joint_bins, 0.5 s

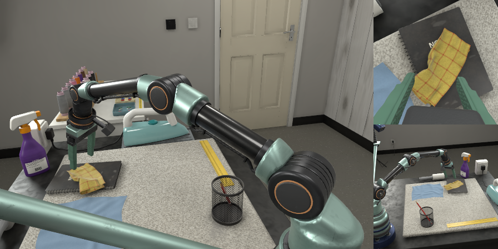R joints -42 64 39 57 -15, 492 440 884, 25 23 -94, 83 -56 9, 61. Camera -256 231 1293, 90 -14 -40, -17 -99 -4

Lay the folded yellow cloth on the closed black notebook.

138 131 94 208 137 248
